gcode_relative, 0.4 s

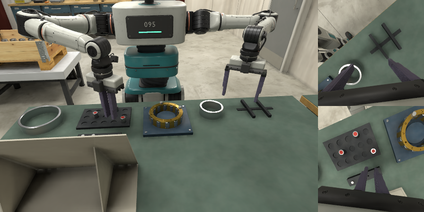R 434 -157 951, 0 0 -100, 47 88 0, 22. L 316 384 952, 0 0 -100, 47 88 0, 122. Base. Camera 1078 24 1405, -84 1 -55, 2 100 -2

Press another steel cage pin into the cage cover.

T1 G91 G1 X36.7 Y-56.0 Z-6.5
